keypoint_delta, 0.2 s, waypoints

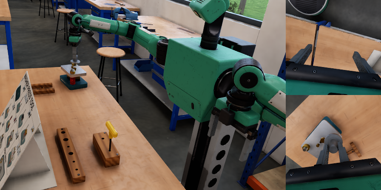R -333 510 1492, 0 100 -1, 1 -1 -100, 24. L 284 420 617, 0 100 0, 51 0 -86, 110. Base. Camera 1592, 5 43 90, 99 -11 0

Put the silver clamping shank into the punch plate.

R483504539498499478500500527 L500500500 B500500500
